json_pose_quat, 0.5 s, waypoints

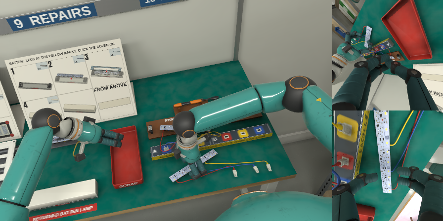R 406 105 26, 0 0 -100, -92 -38 0, 36, tips 0 -27 129, 12 26 131, -12 26 131. L 472 309 164, 16 -60 -79, 64 67 -38, 0, tips 0 3 144, 12 -4 145, -12 -2 146. Base. Camera -82 176 910, 65 -3 -76, -17 -98 -10
{"right": {"position": [0.406, 0.105, 0.026], "rotation": [0.001, -0.831, 0.556, 0.000], "gripper": 0.036, "thumb": [0.000, -0.027, 0.129], "index": [0.012, 0.026, 0.131], "middle": [-0.012, 0.026, 0.131]}, "left": {"position": [0.472, 0.309, 0.164], "rotation": [0.182, 0.301, 0.896, -0.273], "gripper": 0.000, "thumb": [0.000, 0.003, 0.144], "index": [0.012, -0.004, 0.145], "middle": [-0.012, -0.002, 0.146]}, "base": [0.000, 0.000, 0.000]}

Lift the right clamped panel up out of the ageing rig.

{"right": {"position": [0.411, 0.107, 0.003], "rotation": [0.000, -0.830, 0.558, 0.000]}, "left": {"position": [0.472, 0.309, 0.163], "thumb": [0.000, -0.005, 0.140], "index": [0.012, 0.003, 0.143], "middle": [-0.012, 0.005, 0.143]}, "base": [0.000, -0.001, 0.000]}
